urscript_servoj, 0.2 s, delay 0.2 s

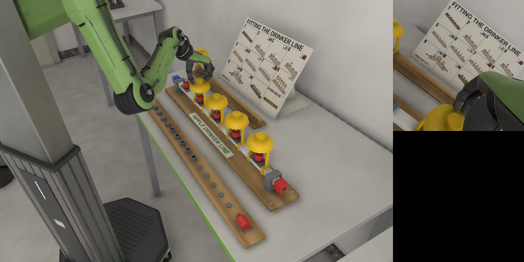R joints -12 25 118 -76 43, 413 -306 180, 1 1 -100, 85 -52 0, 44, tips 15 17 124, 24 76 125, 6 76 125, -10 40 65. Torso joints 896. Base. Camera -511 -819 786, 67 39 -63, 46 -89 -7
servoj([-0.2025, 0.4286, 2.0665, -1.3350, 0.7544])
rq_move(138)
set_thumb([0.015, 0.017, 0.124])
set_index([0.024, 0.076, 0.125])
set_middle([0.006, 0.076, 0.125])
set_ring([-0.010, 0.040, 0.065])
set_torso([0.896])
set_base([0.000, 0.000, 0.0000])

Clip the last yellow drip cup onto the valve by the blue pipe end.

servoj([-0.1878, 0.4405, 2.1109, -1.4031, 0.7770])
set_ring([-0.010, 0.041, 0.065])
